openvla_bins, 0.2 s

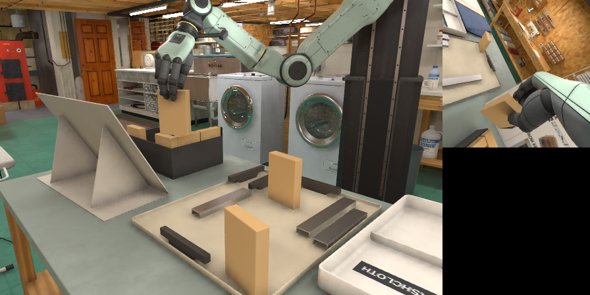R -130 -149 889, -18 93 33, -31 26 -91, 19, tips 20 38 148, 30 76 149, 8 75 150, -14 52 67. Base. Camera 370, -2 -96 -28

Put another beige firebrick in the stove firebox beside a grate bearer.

114 111 169 128 146 133 9 128 128 128 128 128 128 128 128 128 128 128 128 128 128 128
